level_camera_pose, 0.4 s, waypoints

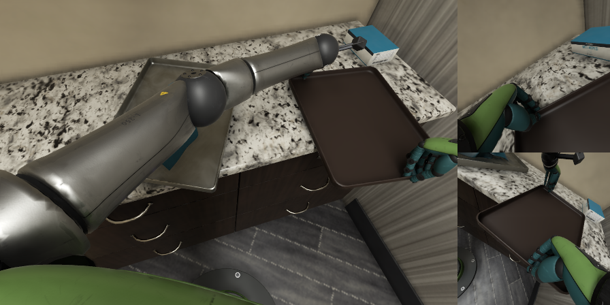R 437 495 253, -13 97 -20, -34 14 93, 0, tips 15 40 125, 21 54 126, 4 52 124, -12 48 121, -28 50 109. L 244 498 622, 17 97 17, 16 14 -98, 0, tips 15 -40 124, 22 -53 126, 5 -53 124, -13 -53 122, -28 -54 109. Camera 518, 0 84 54, 100 0 0
R609624313487597480466514593000t500500500i500500500m500500500r500500500l500500500 L561624405517597517516514402000t500500500i500500500m500500500r500500500l500500500

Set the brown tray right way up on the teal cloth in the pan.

R607615314487597480466514593000t499538479i498474487m500495498r502491495 L559616405517597517516514402000t505463479i496523489m500509495r501505498l501503500
